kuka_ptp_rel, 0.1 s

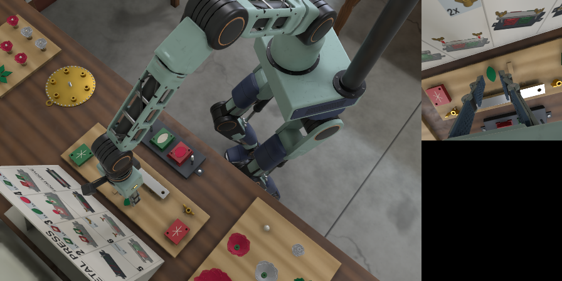R joints -21 53 2 83 -2 45 -8, 559 221 813, -1 0 -100, 53 -85 0, 36. Torso joints 355. Base. Camera 517 616 1909, -18 -40 -90, -96 29 6

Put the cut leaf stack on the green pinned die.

PTP_REL {A1 -0.01, A2 0.03, A3 0.00, A4 -0.05, A5 0.00, A6 0.03, A7 0.00}
